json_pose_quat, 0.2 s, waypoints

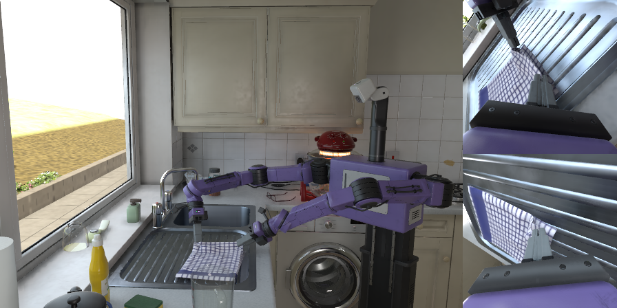R 603 -464 42, 21 40 -89, -37 -81 -45, 2. L 492 -325 37, 42 -72 -55, -77 3 -63, 3. Camera 1502 754 634, -66 -74 -15, -75 66 0
{"right": {"position": [0.603, -0.464, 0.042], "rotation": [0.226, -0.950, 0.207, -0.061], "gripper": 0.002}, "left": {"position": [0.492, -0.325, 0.037], "rotation": [0.045, 0.510, -0.716, 0.475], "gripper": 0.003}}

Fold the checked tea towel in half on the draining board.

{"right": {"rotation": [0.225, -0.950, 0.207, -0.062]}, "left": {"position": [0.491, -0.325, 0.037], "rotation": [0.045, 0.510, -0.716, 0.474], "gripper": 0.001}}
